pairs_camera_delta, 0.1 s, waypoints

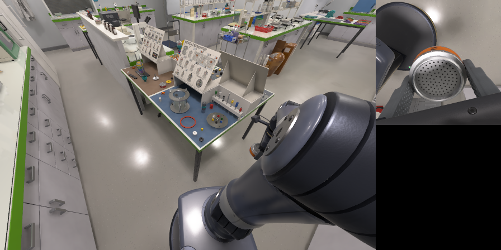R 318 114 552, 0 66 76, 58 -62 53, 71. Base. Head -6 49. Camera 751, 0 -66 -75

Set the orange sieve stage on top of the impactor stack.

position x=+0 y=+0 z=+0 rotation rx=-0.2 ry=+0.0 rz=-0.1 grip=-7 | base forward=+10 left=+83 turn_left=-10.9 | head pan=-0.1 tilt=-0.2
